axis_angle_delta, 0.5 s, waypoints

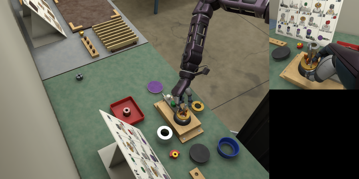R 425 -210 83, -1 59 -81, 100 2 0, 19, tips 13 17 104, 13 62 105, 5 36 63, -8 34 56, -18 33 50. Base. Camera 873 152 861, -31 -54 -78, -87 50 0

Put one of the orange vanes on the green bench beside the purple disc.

position: -0.2 -0.4 0.5; thumb: 0.0 0.0 0.1; middle: 0.0 0.1 0.0; ring: 0.0 -0.1 -0.1; little: 0.0 0.1 0.0
base: 0.0 0.0 0.0
